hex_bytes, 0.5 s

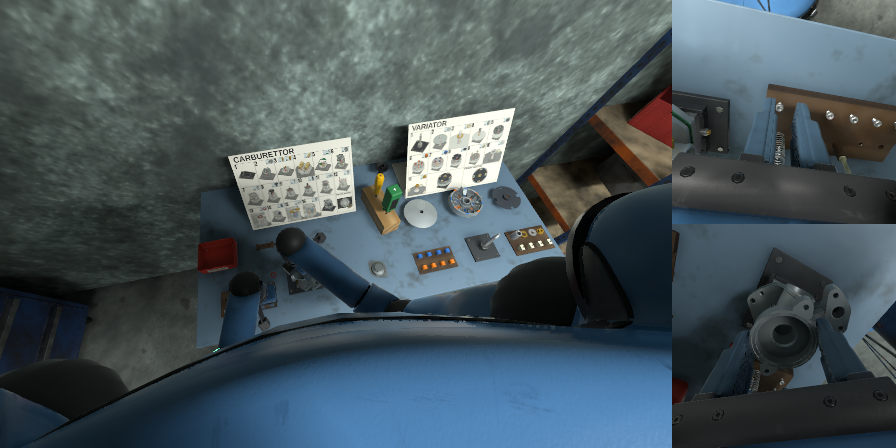R -112 817 254, 0 100 0, 76 0 -64, 62. L -224 865 160, -1 100 0, -98 0 -21, 19. Base. Camera 931, 0 89 46, 100 0 0

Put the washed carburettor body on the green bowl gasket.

7FD80183D8008008006FB800800800800800800CD7800800800
